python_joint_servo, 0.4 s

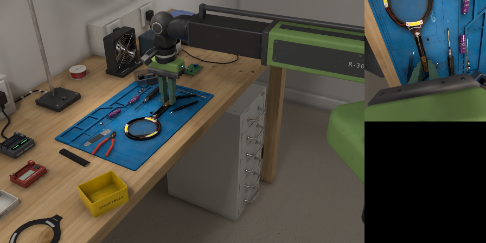R joints -48 200 0 -90 91, 531 533 25, 0 0 -100, 68 74 0, 18. Torso joints 641. Camera -670 744 748, 81 -17 -55, -23 -97 -4
arm.servo_j([-0.837, 0.200, -0.003, -1.573, 1.580])
arm.gripper.move(0.018)
torso.move(0.641)

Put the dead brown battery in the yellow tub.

arm.servo_j([-0.834, 0.201, 0.005, -1.576, 1.577])
arm.gripper.move(0.000)
torso.move(0.640)
